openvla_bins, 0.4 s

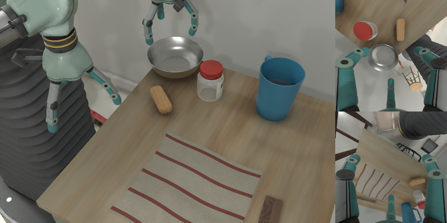R -190 -24 791, 2 67 74, 48 -65 58, 142, tips 0 -82 147, 71 41 147, -71 41 147. L 1 -213 941, 2 67 74, -68 55 -48, 108, tips 0 65 147, 52 -30 147, -52 -31 147. Camera 759, -2 -68 -74

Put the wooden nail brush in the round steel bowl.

127 128 128 128 128 128 255 128 128 128 128 128 128 128 128 128 121 195 151 129 164 168 155 128 119 128 123 131 128 133 131 128
